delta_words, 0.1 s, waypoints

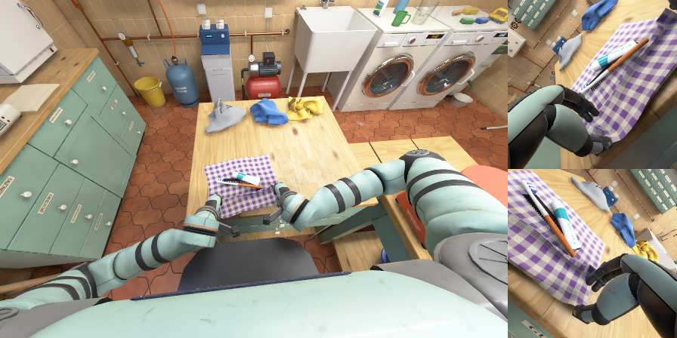R 89 571 232, 0 100 5, -10 -5 99, 33, tips 13 17 105, 18 62 105, 3 62 105. L -116 569 189, 0 100 5, 10 5 -99, 33, tips 12 -17 104, 18 -62 105, 4 -62 105. Base. Head -6 54. Camera 1425, 1 85 53, 100 -1 0

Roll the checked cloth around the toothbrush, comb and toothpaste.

R right 1 up 17 away 4 tipnear 3 open 3t500499500i500501500m500501500 L left 2 up 16 away 6 tipaway 0 open 2t500500500i500499500m500499500 E500499
